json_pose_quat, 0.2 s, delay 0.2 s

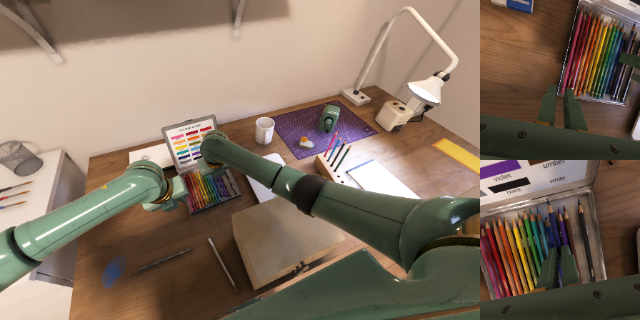R 567 -107 28, 24 1 -97, 4 -100 0, 6. L 477 38 82, 25 -18 -95, 3 -98 20, 12. Base. Head -22 50. Camera 135 -29 627, 59 -24 -77, -38 -93 0
{"right": {"position": [0.567, -0.107, 0.028], "rotation": [0.002, -0.992, -0.018, -0.121], "gripper": 0.006}, "left": {"position": [0.477, 0.038, 0.082], "rotation": [0.095, 0.988, 0.028, 0.122], "gripper": 0.012}, "base": [0.000, 0.000, 0.000], "head": [-0.387, 0.873]}

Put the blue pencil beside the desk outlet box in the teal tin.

{"right": {"position": [0.566, -0.107, 0.028], "rotation": [0.002, -0.993, -0.018, -0.120], "gripper": 0.021}}
